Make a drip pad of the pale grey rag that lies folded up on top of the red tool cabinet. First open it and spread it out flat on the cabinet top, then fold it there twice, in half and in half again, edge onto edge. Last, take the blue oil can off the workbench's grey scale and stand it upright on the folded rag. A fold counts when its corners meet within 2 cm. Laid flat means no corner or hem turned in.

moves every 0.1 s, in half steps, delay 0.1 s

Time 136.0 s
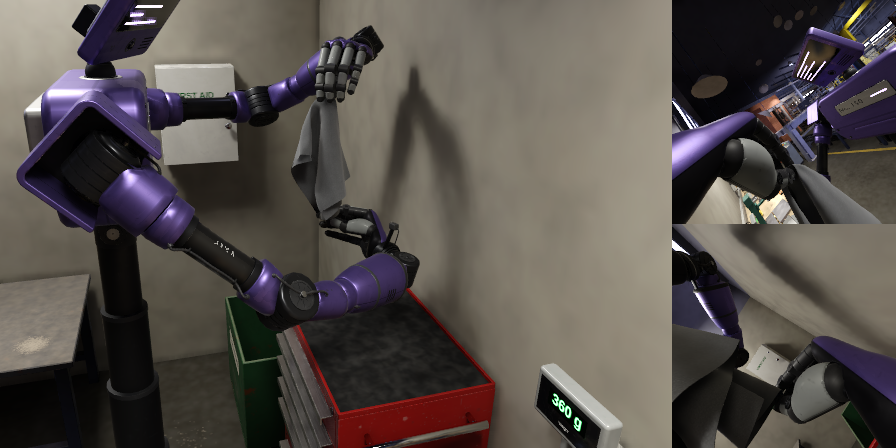C521 R491659686406483528530491595000t526567718i537591720m507592720r478593713l451593691e467662545 L491562667479577440526563573000t528425715i537400719m507400718r479404713l452401691e424586769

Rt500503499i500496499m500499500r500496500
Rt501515495i499490497m500496498
Rt503528490i498484494m500492496
Rt504538486i498480492m501490495
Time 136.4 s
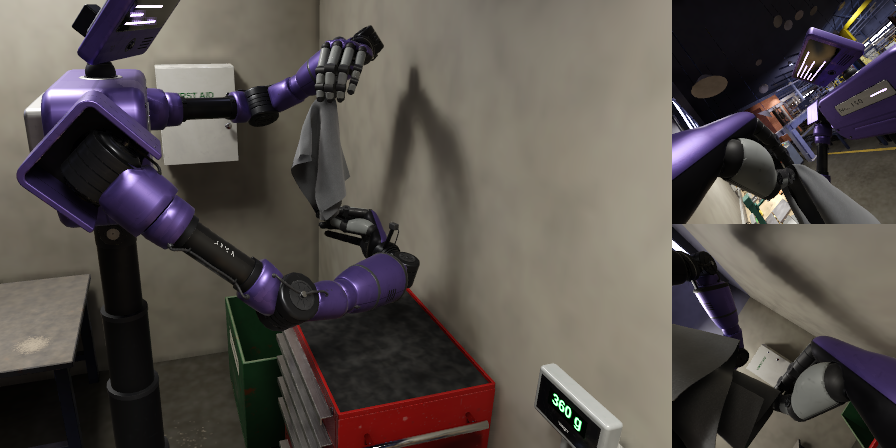C521 R491659686406483528530491595000t526568718i537590720m507590720r478588713l452592691e467662545 L491562667479577440526563573000t528425715i537400719m507400718r479404713l452401691e424586769

hold
Rm501492496
hold
hold
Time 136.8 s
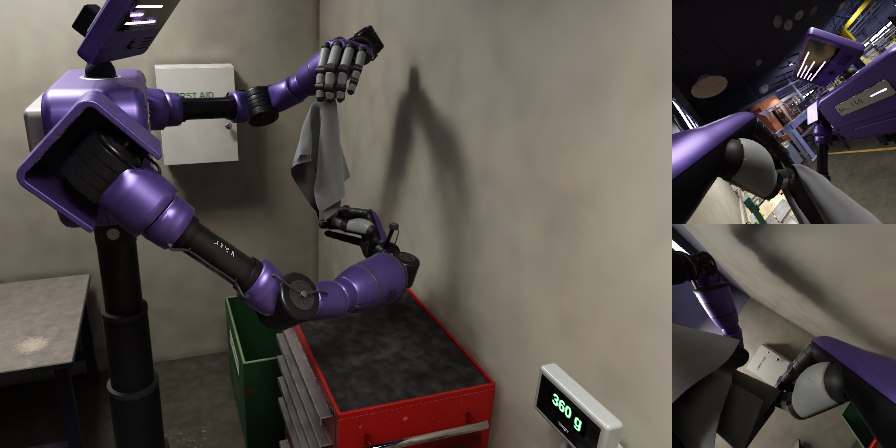C521 R491659686406483528530491595000t525574717i538591721m507586718r478588713l452592691e467662545 L491562667479577440526563573000t528425715i537400719m507400718r479404713l452401691e424586769

hold
hold
hold
hold
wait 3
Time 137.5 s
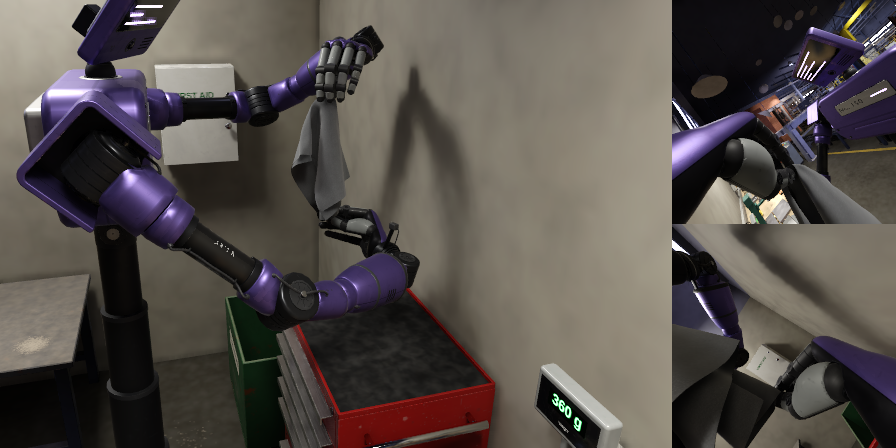C521 R491659686406483528530491595000t525574717i538591721m507586718r478588713l452592691e467662545 L491562667479577440526563573000t528425715i537400719m507400718r479404713l452401691e424586769

hold
R526486493499506489500 L488504505
R557474488498512477500 L480508512
R574466484498514472500 L477510515
R568466484498514472500e549436513 L477512515
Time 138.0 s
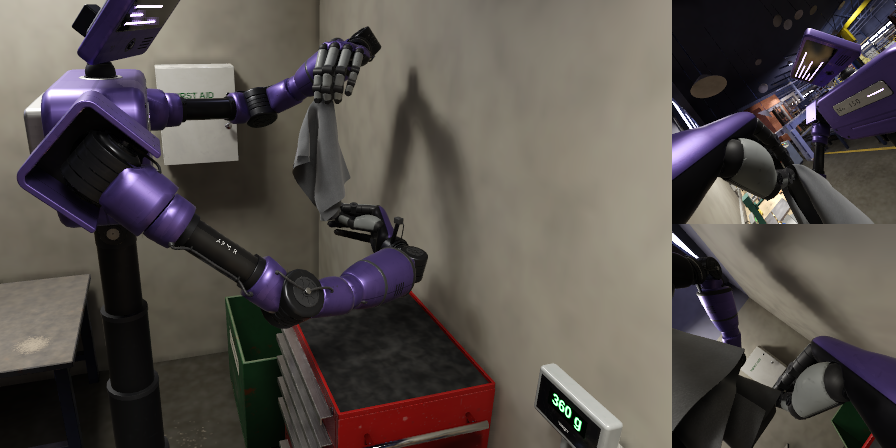C521 R502656684406495534535488593000t525574717i538592721m507586718r478588713l452592691e472656543 L488564669479578440526563573000t528425715i537400719m507400718r479404713l452401691e421588772

R568468484499514473500e545436515 L476512516
R568468484499514473500 L476508516
R565470484499514473500 L477510515
R560464485499514473500 L477512515
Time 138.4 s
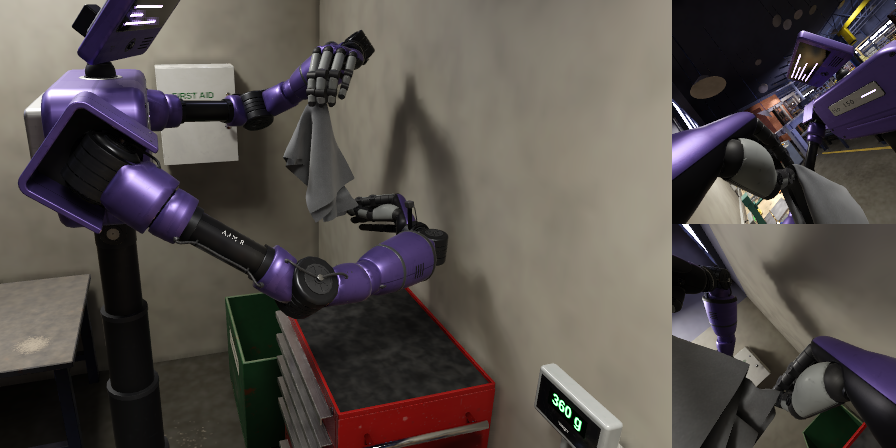C521 R518651682411514543540481590000t525575717i538592721m507586718r478588713l452592691e480647538 L484567673480577440525563573000t528425715i537400719m507400718r479404713l452401691e417592777

R537442481502512473500 L478514513499500502500e496510502
R514416478506512468500 L480516512499496502500
R499404476508512465500e522464464 L478516510499496502500
R499404473507510467500t505530488 L477516512500496500500
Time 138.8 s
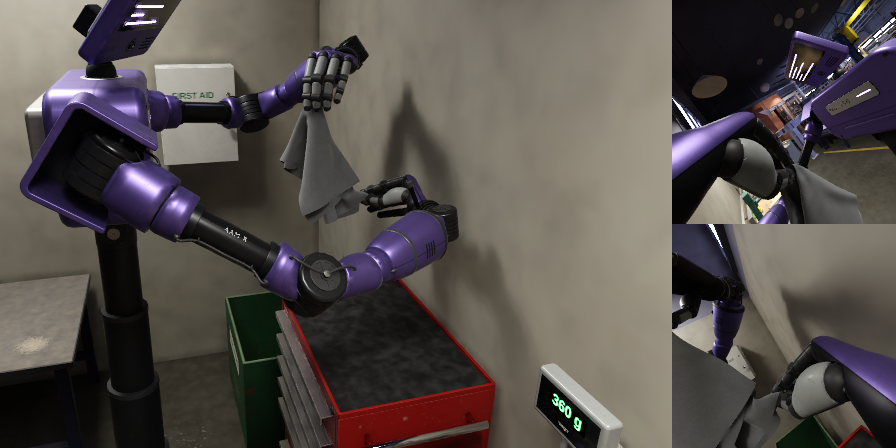C521 R524637678421534551542469585000t525575717i538592721m507586718r478588713l452592691e484640526 L480571676481577439523564573000t528425715i537400719m507400718r479404713l452401691e412595782

R503408474509510468500 L481516513500494500500
R505410475510508469500 L484520513502494501500
R502408476510508469500e519464487 L483520514499496502500
R501406474510508469500 L481518516499496502500
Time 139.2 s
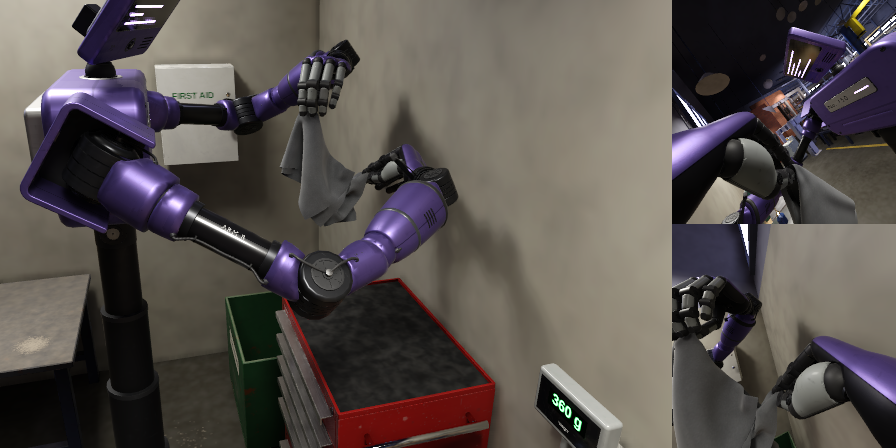C521 R526618674436550558538455581000t525576717i538592721m507587718r478588713l452592691e487633514 L477576679484577439520563575000t528425715i537400719m507400718r479404713l452401691e405599788

R499408473507508470500 L480516512500494500500
R498410475507506470500 L480516512500494500500
R499412476510506469500t505529488e514466496 L481518513500496500500
R502412476510508469500 L483518514499496502500
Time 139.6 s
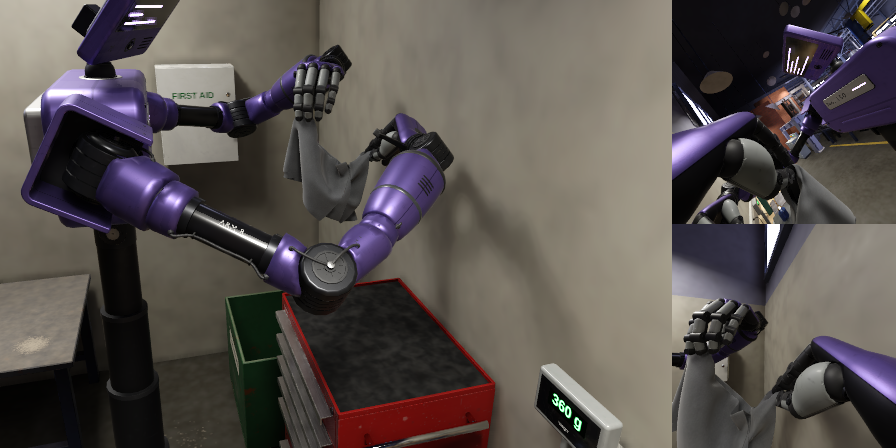C521 R527600669454561565530442576000t525576717i538592721m507587718r478588713l452592691e489625505 L474580682487577438517563576000t528425715i537400719m507400718r479404713l452401691e399603792

R502412476510508469500 L483516511499496502500
R499410476509508468500 L480518512500496500500
R497412476507506470500 L480518512500496500500e492510504
R498416477508506472500 L481516513e493508502
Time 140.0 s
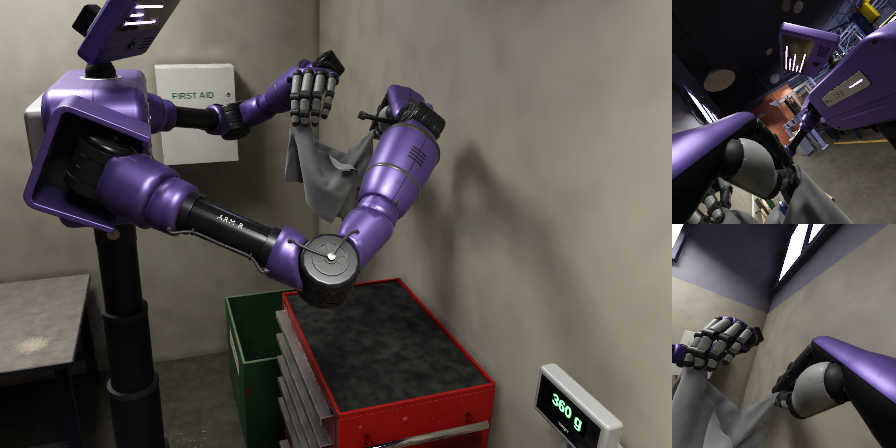C521 R530581664475566571519432571000t525576717i538592721m507587718r478588713l452592691e491617499 L470585684489577437514564576000t528425715i537400719m507400718r479404713l452401691e392606797

R499450486506504484500 L489510509500498503500
R500482494
R498504499502498501500
hold
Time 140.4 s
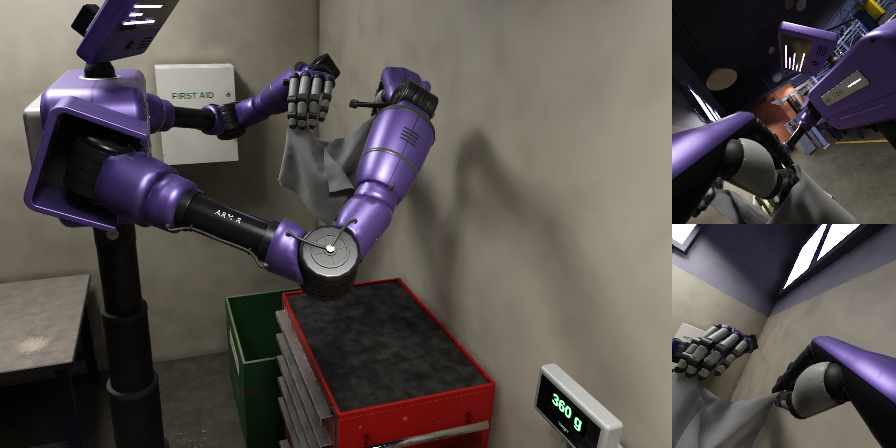C521 R530575662482567572515429569000t525576717i538592721m507587718r478588713l452592691e491614497 L469586685489577437512564576000t528425715i537400719m507400718r479404713l452401691e389606798

hold
L493496499
R493496499
R494496498 L496496499
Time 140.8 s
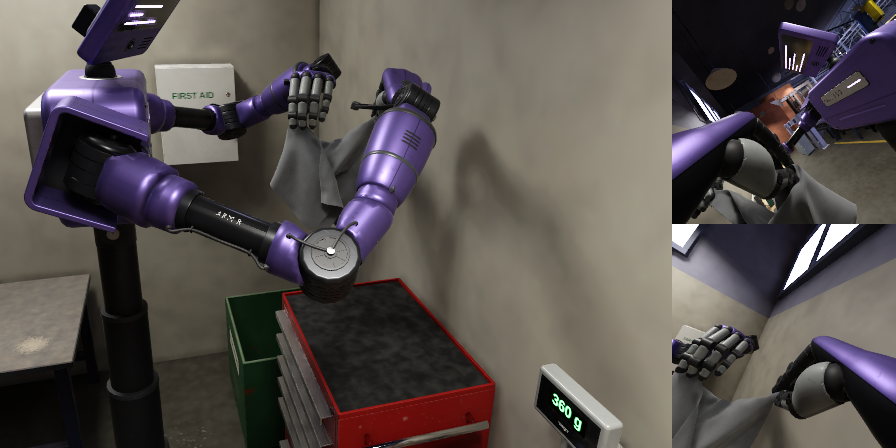C521 R530575662481566573515429569000t525576717i538592721m507587718r478588713l452592691e491615497 L469586686489577437512564576000t528425715i537400719m507400718r479404713l452401691e390606798

hold
hold
hold
L496498499500500497500
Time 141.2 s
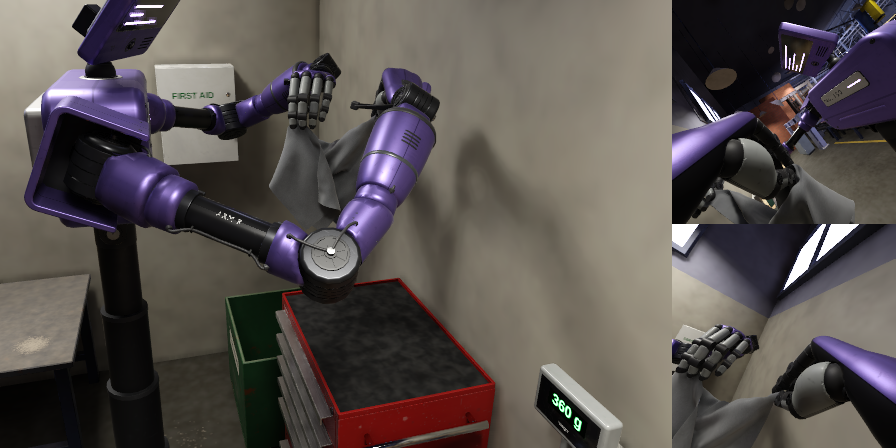C521 R530575662481566573515429569000t525576717i538592721m507587718r478588713l452592691e491615497 L469586686489577437512564576000t528425715i537400719m507400718r479404713l452401691e390606798

hold
hold
hold
hold
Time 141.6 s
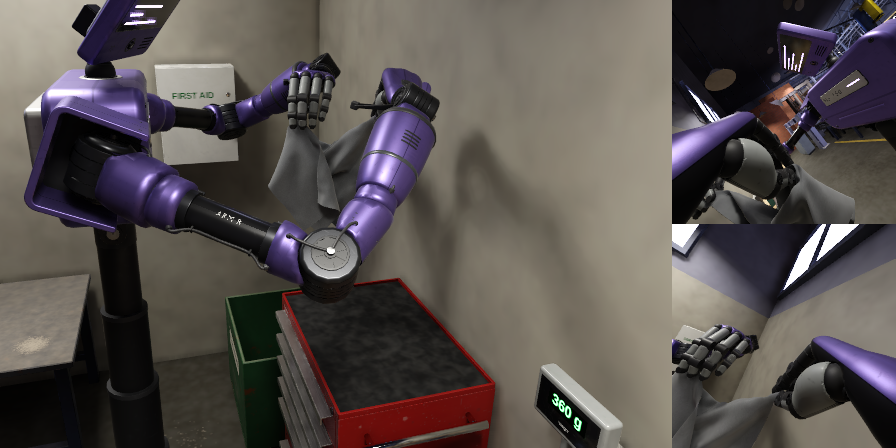C521 R530575662481566573515429569000t525576717i538592721m507587718r478588713l452592691e491615497 L469586686490577437513564576000t528425715i537400719m507400718r479404713l452401691e390606798

hold
hold
hold
hold
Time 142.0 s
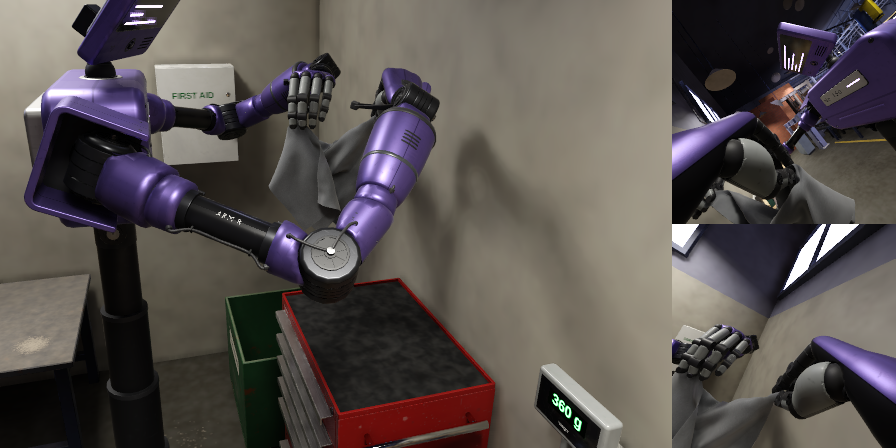C521 R530575662481566573515429569000t525576717i538592721m507587718r478588713l452592691e491615497 L469586686490577437513564576000t528425715i537400719m507400718r479404713l452401691e390606798

hold
hold
hold
hold
hold
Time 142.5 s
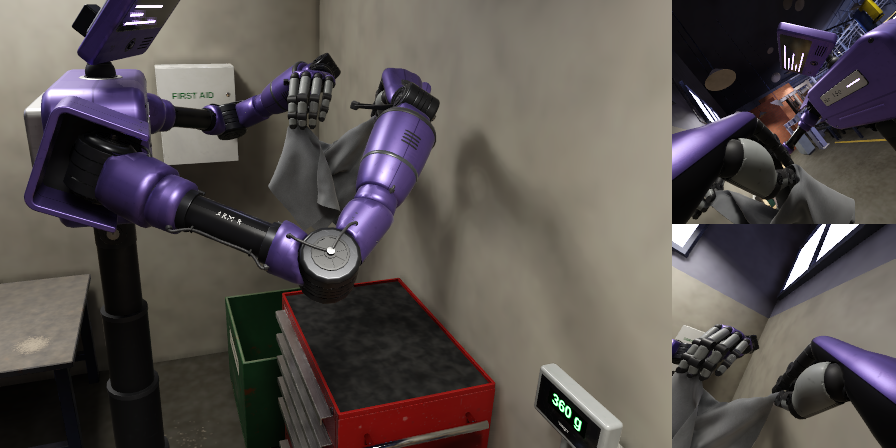C521 R530575662481566573515429569000t525576717i538592721m507587718r478588713l452592691e491615497 L469586686490577437513564576000t528425715i537400719m507400718r479404713l452401691e390606798

hold
R486462491504494495500 L496492499
R476428485506490492500e515480538 L496486499
R471410481506488490500e518468538 L496482499
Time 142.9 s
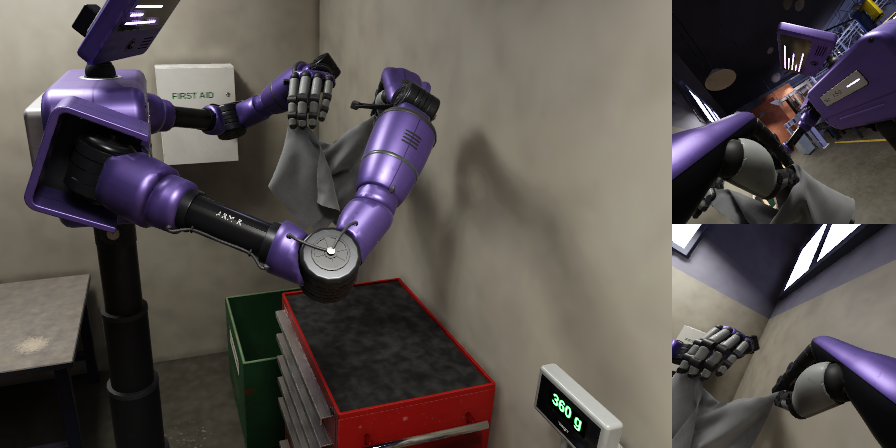C521 R529572662480565573513428568000t525576717i538592721m507587718r478588713l452592691e491615498 L469586686490577437513564576000t528425715i537400719m507400718r479404713l452401691e390606798

R471414478506488490500e518470544 L496482499
R473414480508488491500e517474545 L497484497t501487495i499512496m500503499r499497500l500497500
R476416482508488491500e517472548 L498484499t499504500i500501498m500497500r499492500l500492500
R476416482506486492500e517468551 L498484499t498516503i500494500m500494502r500489500l500489500
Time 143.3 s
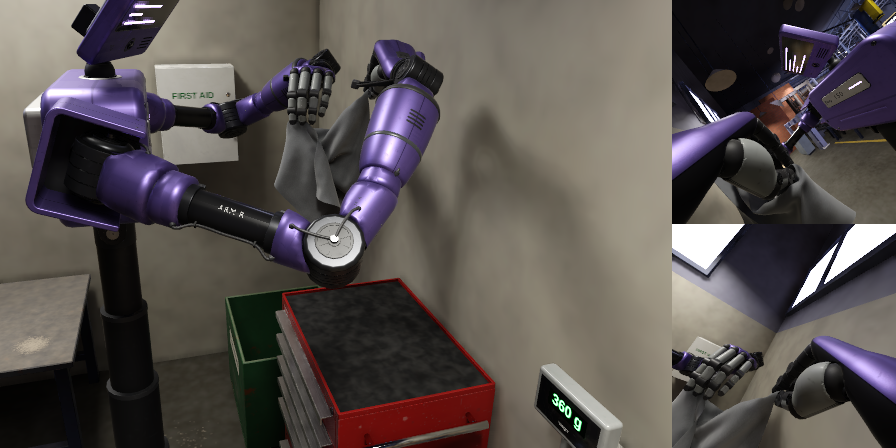C521 R523551657479563575500423564000t524576716i538592721m507587718r478588713l452592691e495606502 L469582685490577437513563576000t528426715i536400719m507400718r478403713l452399691e391604798

R473420482508486494500e514474551 L495486503500498500500i500495500m500497501r500494500l500494500
R474448484509488495500 L489498519502486504500t499521502i500487501m500490501r500490500l500490500
R479480485511488496500 L483512536504474508500t500516500i500486500m500488500r500488500l500488500
R482498487511486499500 L479520547502470510500t500511500i500489500
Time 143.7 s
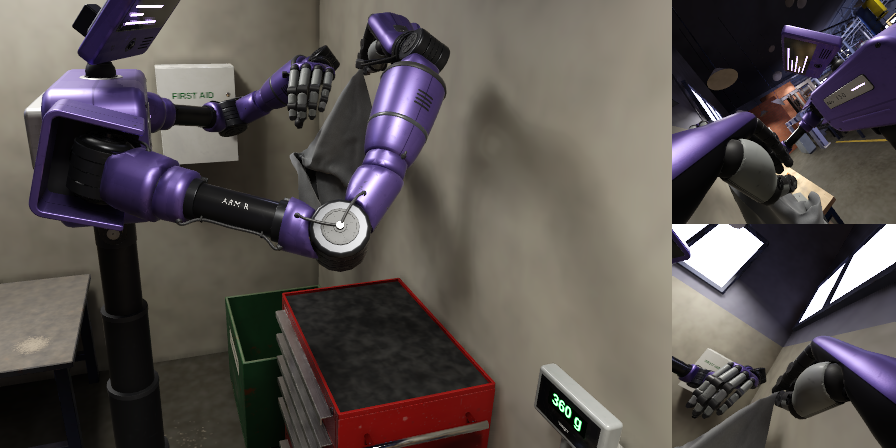C521 R518538654475560576489420559000t524576716i538592721m507587718r478588713l452592691e496604506 L469581688492578438506562578028t526446718i536391719m507391719r478390712l452387691e384603803

R483498489511486499500 L479520550502470510500
R485498487510486498500 L482520550504470508500e428500533
R484498484510484498500 L481518547504472508500e432496529
R483498483508484499500 L480520546504472508500e435492524
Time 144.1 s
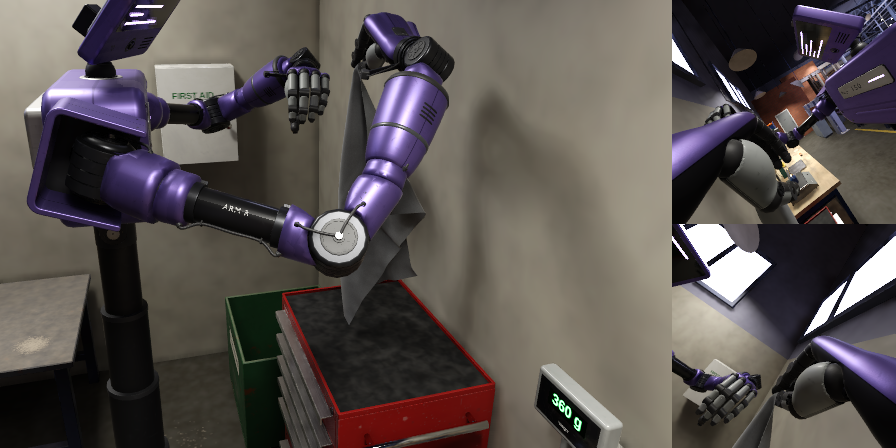C521 R515538651469554579482416550000t524576717i538592721m507587718r478588713l452592691e495610511 L466586699501580440483559579044t526453718i536383719m507383719r478382713l452379691e363601813

R483498486508486499500 L482524543502472510500e439494519
R485500490507486501500 L491540529495474512500e444510513
R488502493504486501500 L501558511486474514500
R490502497503486503500 L506568500483474517500
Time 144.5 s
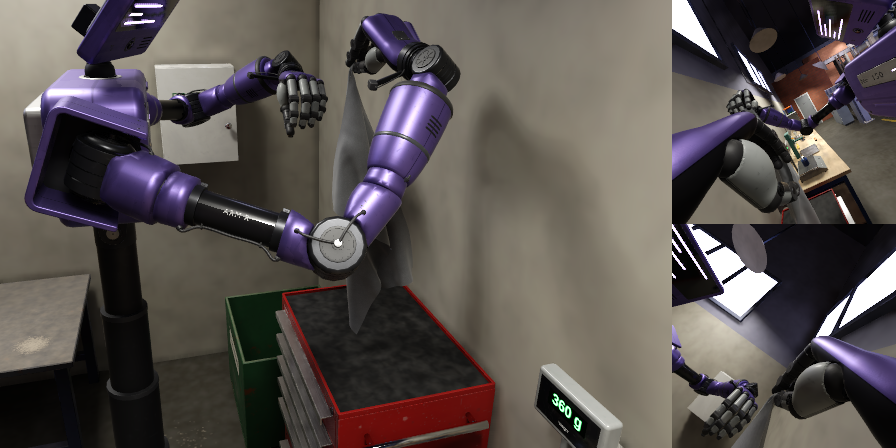C521 R511537648461548579476412542000t524576717i538591721m507587718r478588713l452592691e495614516 L464594706506580440461558572044t526453718i536383719m507383719r478382713l452379691e344600818

R491498498503488503500 L506570500483474517500
R487500497503488503500 L503568503484474516500
R485498496503488503500 L502568501483474514500e470520498
R488498495502488501500 L500568500483474514500
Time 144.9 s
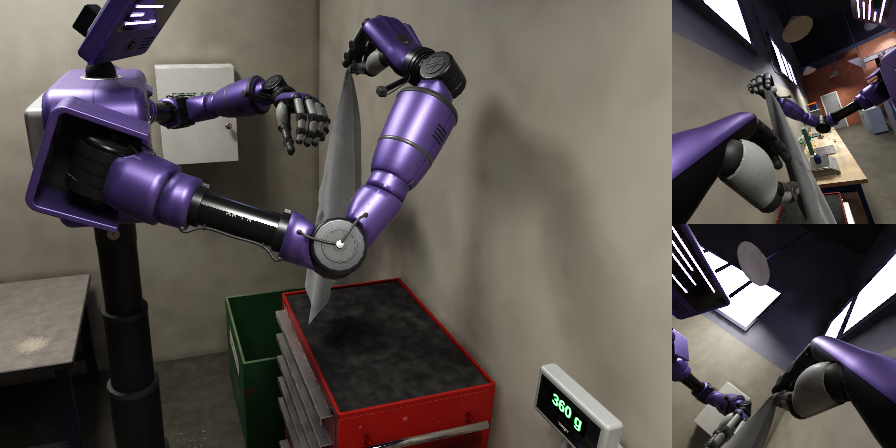C521 R509537647454545576474411536000t524576717i538591721m507587718r478588713l452592691e495616521 L467608706509572431440559554044t526453718i536383719m507383719r478382713l452379691e330603819

R488500495502488501500 L503568500484472516500
R490500497503488503500 L504570501486472517500
R488500495503488503500 L503568500486474517500
R488498495504488501500 L501568498484474516500
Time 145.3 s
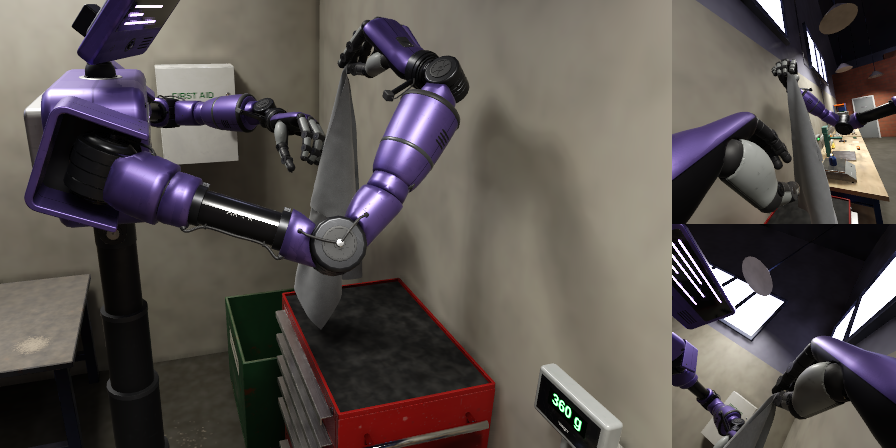C521 R507537646446542573472409531000t524576717i538591721m507587718r478588713l452592691e494617526 L469623706516565425423556532044t526453718i536383719m507383719r478382713l452379691e319604819

R485500496504488501500 L501568498484474516500
R487500497502488501500e504482535 L500568497484474516500
R488500498502488501500 L501568498486474517500
R488498495504488501500 L501568498486474517500
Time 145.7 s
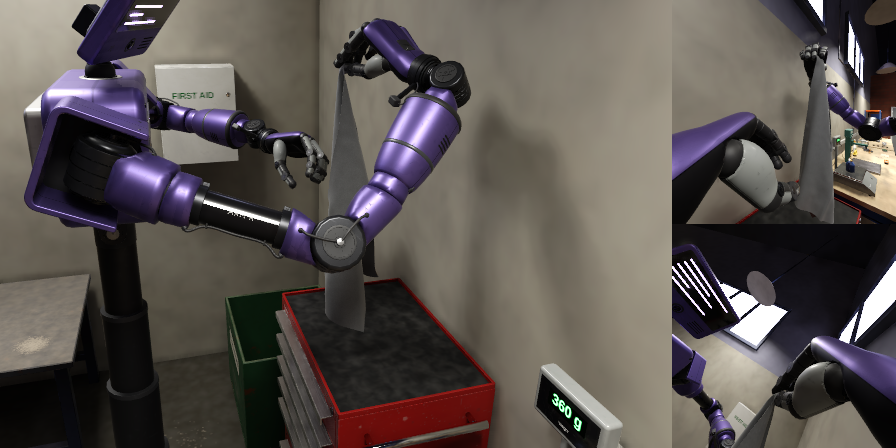C521 R504537645439539569470408526000t524576717i538591721m507587718r478588713l452592691e494617531 L470638705524557421412547508044t526453718i536383719m507383719r478382713l452379691e313605819

R487498497504488501500 L501568498486474517500
R487500497502488501500 L501568496487474515500
R487500497502488501500e499490551 L501566496487474515500e546492505
R488500495504488501500 L500568500486474517500e547500503
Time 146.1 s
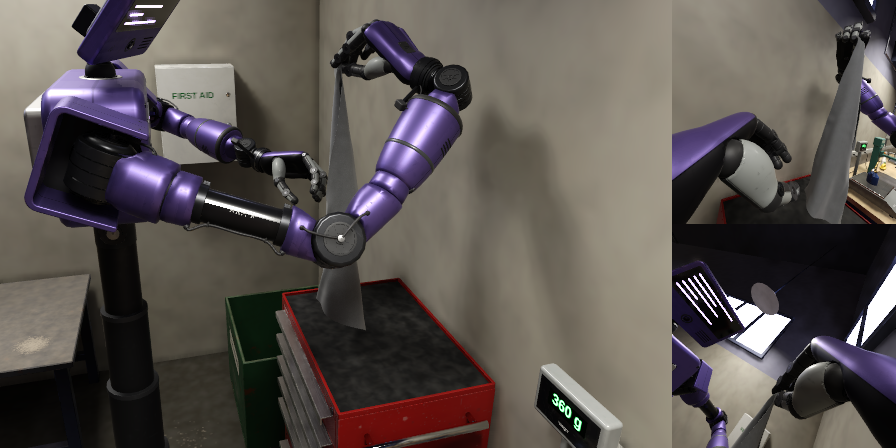C521 R501537644433536565469407520000t524576717i538591721m507587718r478588713l452592691e494618537 L473652704533551421408536484044t526453718i536383719m507383719r478382713l452379691e314604819

R487498497504488501500 L500574500487474518500
R486498498503488500500 L501570498486476517500
R486500498502488501500 L500568497489478517500
R490498497 L500542497495488512500
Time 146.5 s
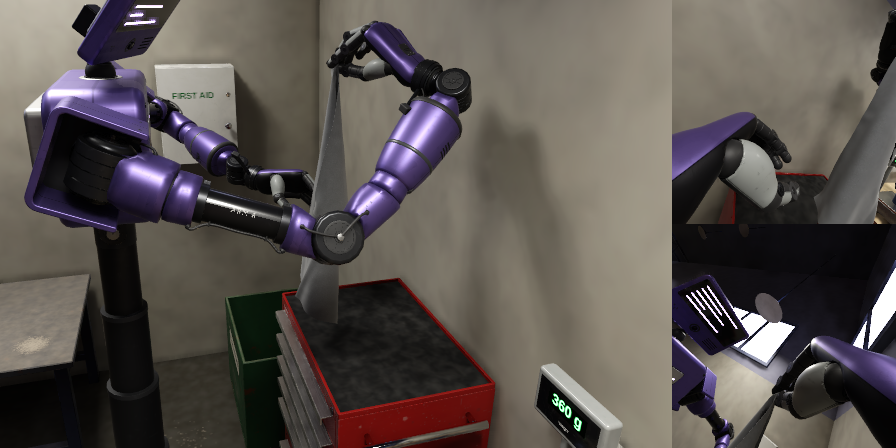C521 R499538644428534561469406514000t524576717i538591721m507587718r478588713l452592691e493618541 L474664705543546422410523464044t526453718i536383719m507383719r478382713l452379691e318605819

R494498498500498500500 L498514496500498506500
L497502497
hold
hold
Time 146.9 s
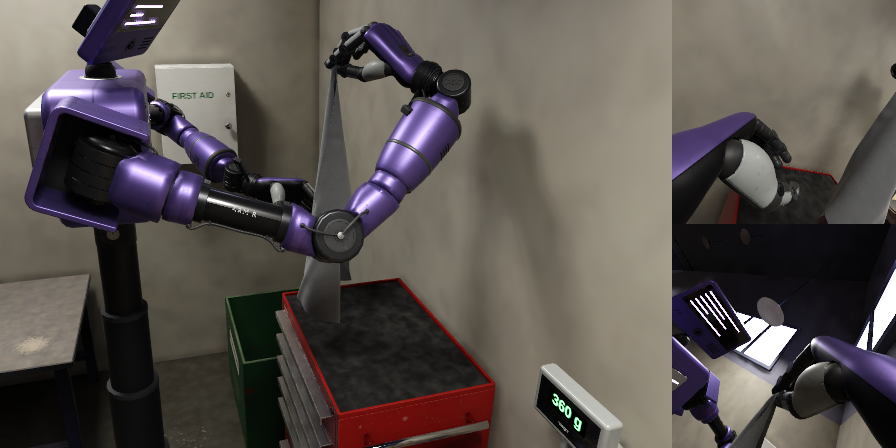C521 R498538643426533559469406513000t524576717i538591721m507587718r478588713l452592691e493618543 L474670704545546423411517458044t526453718i536383719m507383719r478382713l452379691e320607818

hold
R498498499 L497500500500500500500
R498498499 L500502500
R498498499
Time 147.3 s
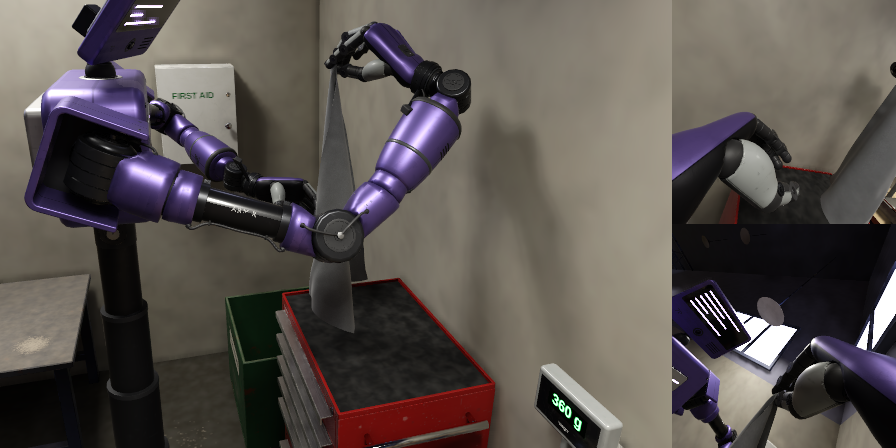C521 R499538643426533559469406513000t524576717i538591721m507587718r478588713l452592691e493618543 L475670705545547424411517458044t526453718i536383719m507383719r478382713l452379691e320607818

hold
hold
hold
hold
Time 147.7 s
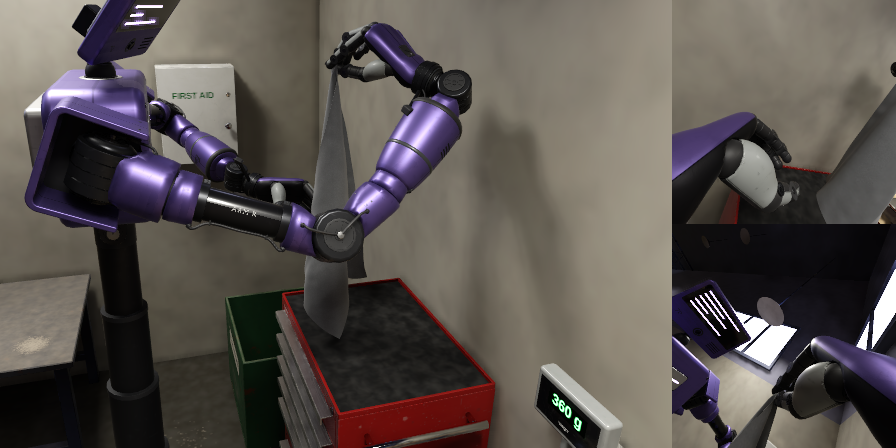C521 R499538643426533559469406513000t524576717i538591721m507587718r478588713l452592691e493618543 L475670705545547423411517458044t526453718i536383719m507383719r478382713l452379691e321607818

hold
hold
hold
hold
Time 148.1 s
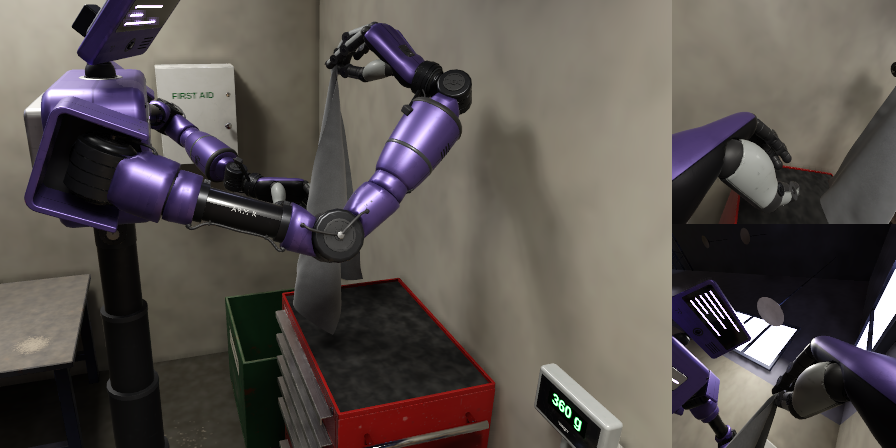C521 R499538643426533559469406513000t524576717i538591721m507587718r478588713l452592691e493618543 L475670705545547424411517458044t526453718i536383719m507383719r478382713l452379691e321607818

hold
hold
hold
hold
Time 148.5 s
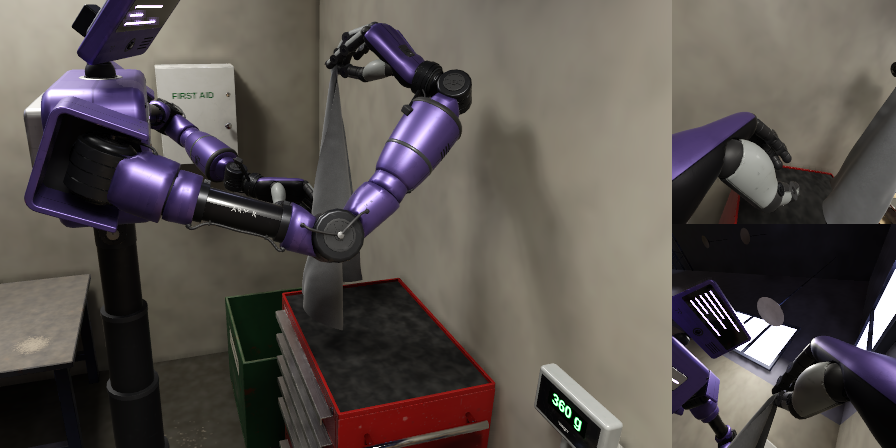C521 R499538643426533559469406513000t524576717i538591721m507587718r478588713l452592691e493618543 L475670705545547424411517458044t526453718i536383719m507383719r478382713l452379691e321607818

hold
hold
hold
hold
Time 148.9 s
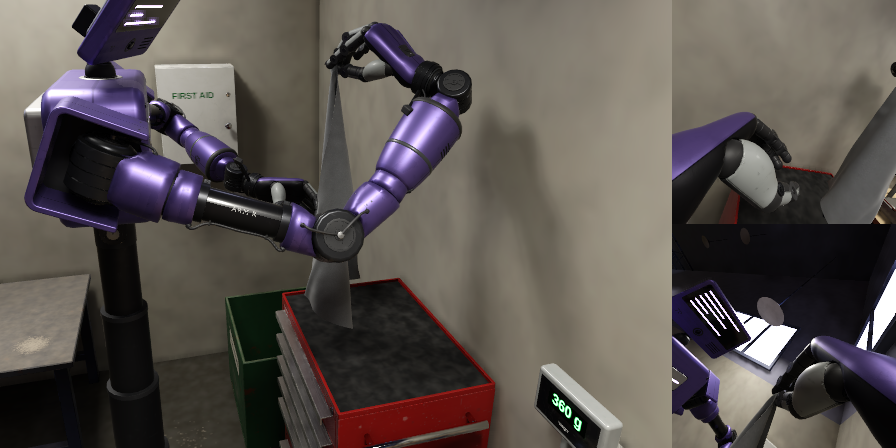C521 R499538643426533559469406513000t524576717i538591721m507587718r478588713l452592691e493618543 L475670705545547424411517458044t526453718i536383719m507383719r478382713l452379691e321607818

hold
hold
hold
hold
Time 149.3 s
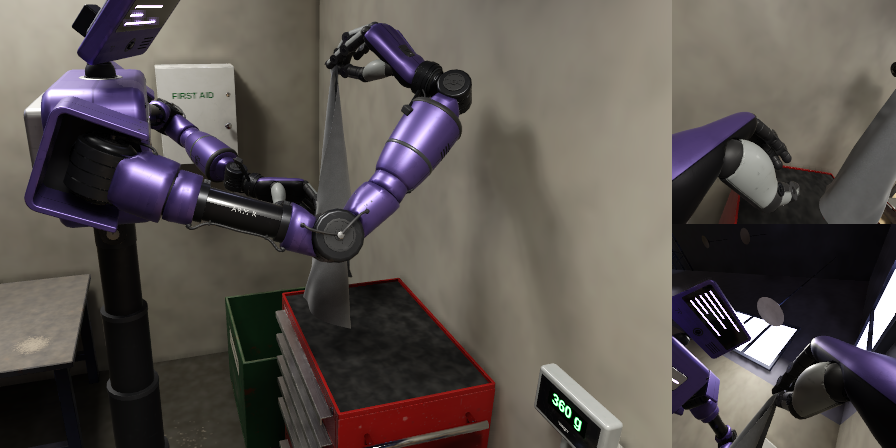C521 R499538643426533559469406513000t524576717i538591721m507587718r478588713l452592691e493618543 L475670705545547424411517458044t526453718i536383719m507383719r478382713l452379691e321607818

hold
hold
hold
hold
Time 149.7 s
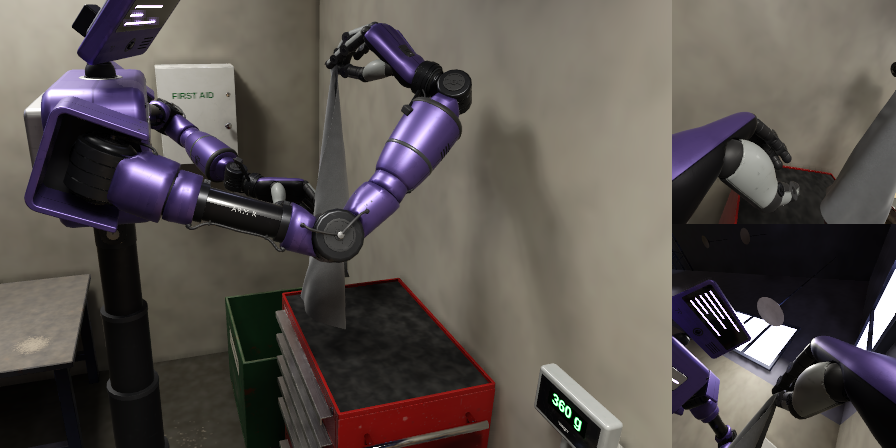C521 R499538643426533559469406513000t524576717i538591721m507587718r478588713l452592691e493618543 L475670705545547424411517458044t526453718i536383719m507383719r478382713l452379691e321607818

hold
hold
hold
hold
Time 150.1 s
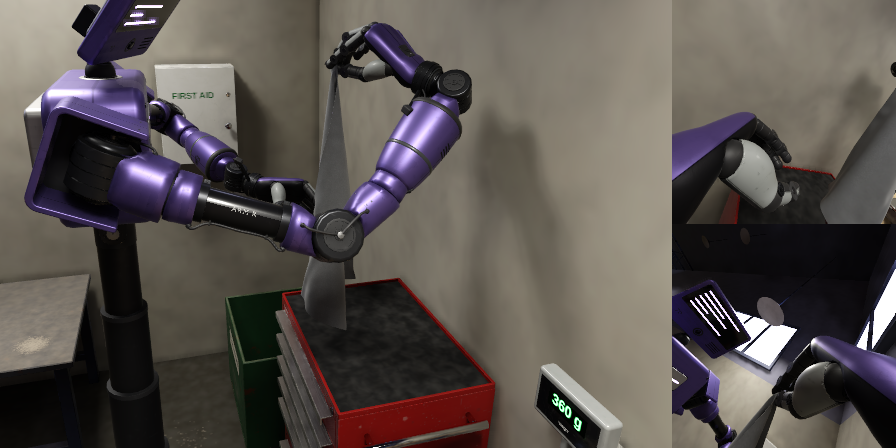C521 R499538643426533559469406513000t524576717i538591721m507587718r478588713l452592691e493618543 L475670705545547424411517458044t526453718i536383719m507383719r478382713l452379691e321607818

hold
hold
hold
hold
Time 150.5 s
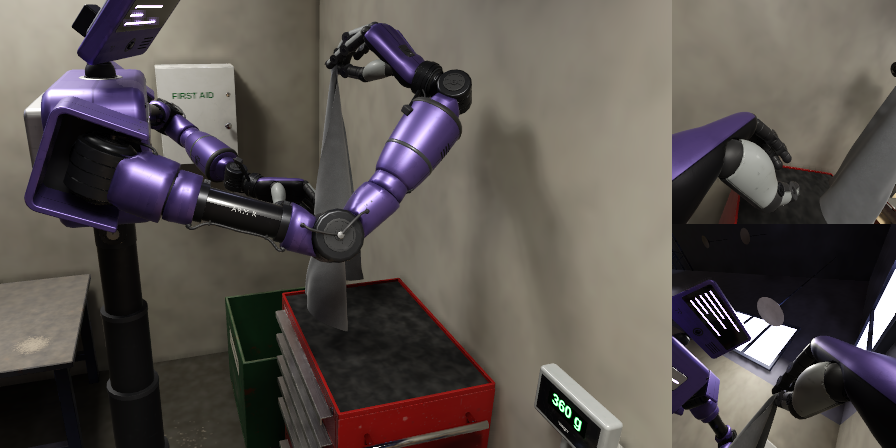C521 R499538643426533559469406513000t524576717i538591721m507587718r478588713l452592691e493618543 L475670705545547424411517458044t526453718i536383719m507383719r478382713l452379691e321607818

hold
hold
hold
hold
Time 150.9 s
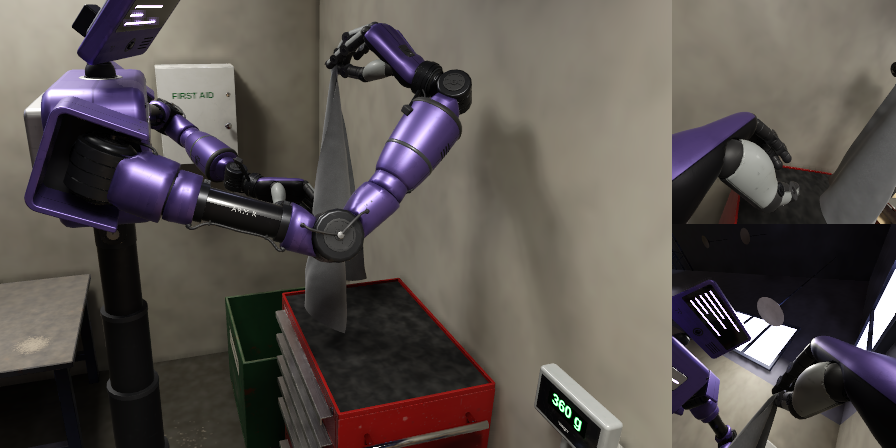C521 R499538643426533559469406513000t524576717i538591721m507587718r478588713l452592691e493618543 L475670705545547424411517458044t526453718i536383719m507383719r478382713l452379691e321607818

hold
hold
hold
hold
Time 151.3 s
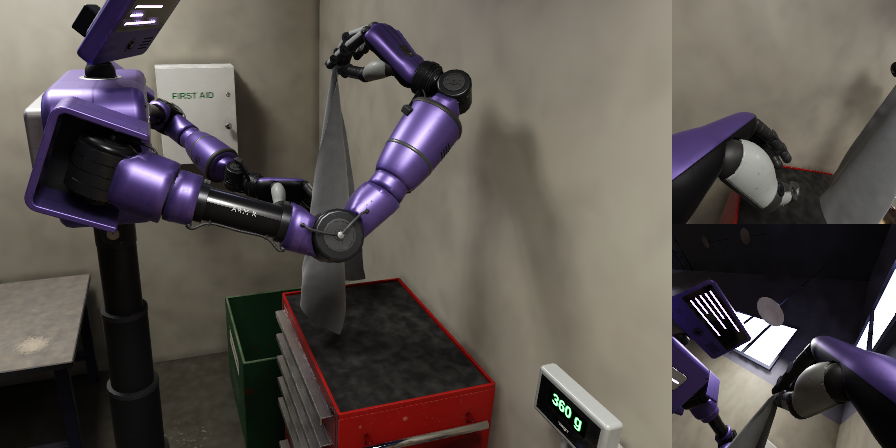C521 R499538643426533559469406513000t524576717i538591721m507587718r478588713l452592691e493618543 L475670705545547424411517458044t526453718i536383719m507383719r478382713l452379691e321607818

hold
hold
hold
hold
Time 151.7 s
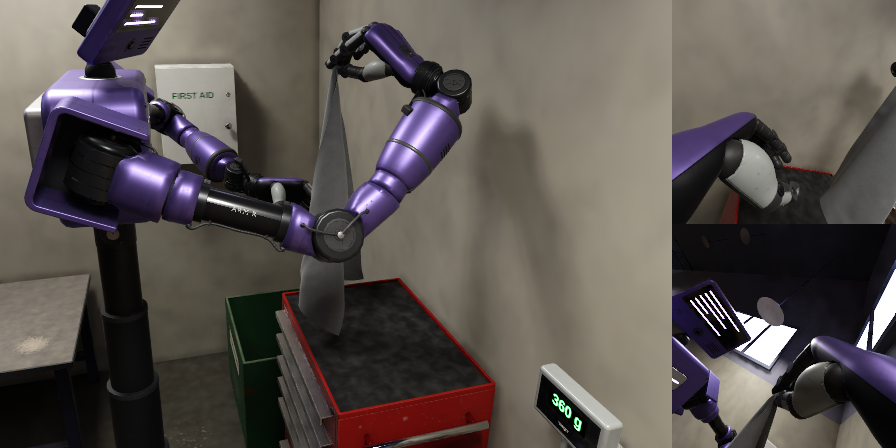C521 R499538643426533559469406513000t524576717i538591721m507587718r478588713l452592691e493618543 L475670705545547424411517458044t526453718i536383719m507383719r478382713l452379691e321607818

hold
hold
hold
hold
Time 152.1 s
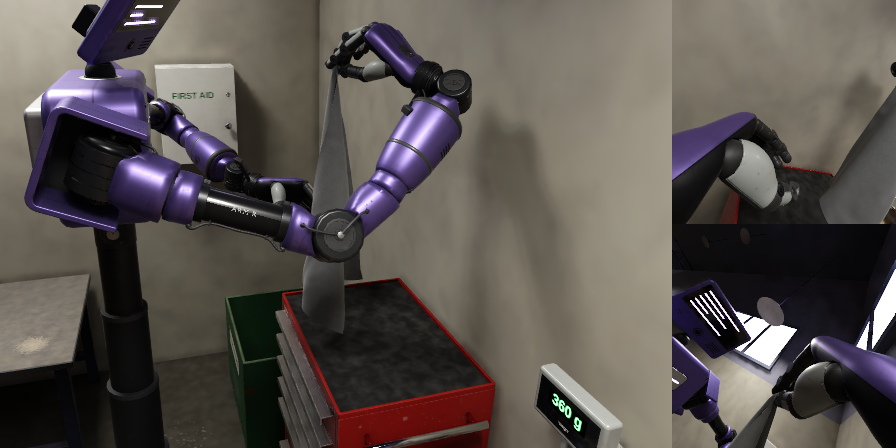C521 R499538643426533559469406513000t524576717i538591721m507587718r478588713l452592691e493618543 L475670705545547424411517458044t526453718i536383719m507383719r478382713l452379691e321607818

hold
hold
hold
hold
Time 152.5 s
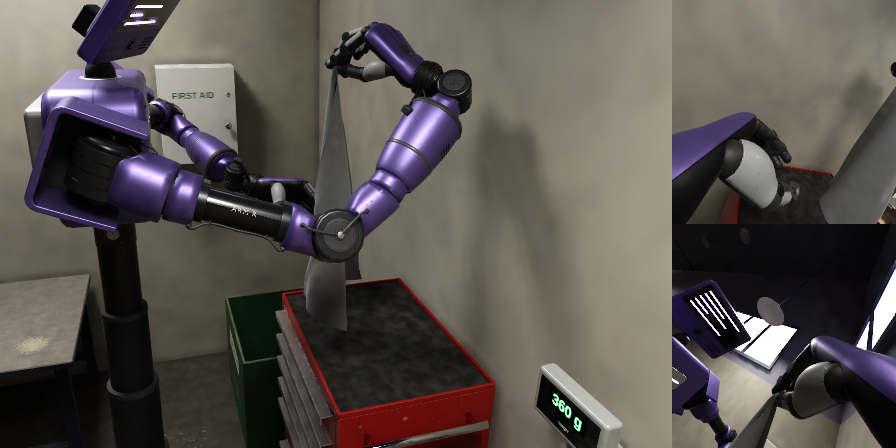C521 R499538643426533559469406513000t524576717i538591721m507587718r478588713l452592691e493618543 L475670705545547424411517458044t526453718i536383719m507383719r478382713l452379691e321607818

hold
hold
hold
hold
